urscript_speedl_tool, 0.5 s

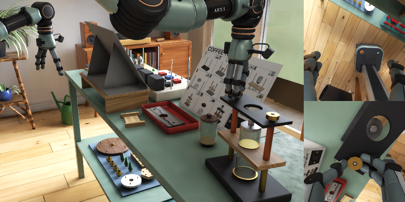R 236 280 813, 0 100 0, -57 0 -82, 23, tips 0 -21 145, 12 20 147, -12 18 147. L -427 332 1253, 0 100 0, 77 0 -64, 126, tips 0 75 145, 12 -74 147, -12 -74 147. Base. Camera 525, 0 36 93, 100 0 0

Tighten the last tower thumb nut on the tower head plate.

speedl(in_tool([0.001, 0.000, 0.000, 0.00, 0.00, 0.00]), a=5) # right
rq_move(168) # right
set_thumb([0.000, -0.018, 0.001]) # right
set_index([0.000, 0.019, -0.001]) # right
set_middle([0.000, 0.027, -0.001]) # right
speedl(in_tool([0.000, 0.000, 0.000, 0.00, 0.00, 0.00]), a=5) # left
rq_move(0) # left
set_thumb([0.000, 0.000, 0.000]) # left
set_index([0.000, 0.000, 0.000]) # left
set_middle([0.000, 0.000, 0.000]) # left
set_base([0.000, 0.000, 0.000])
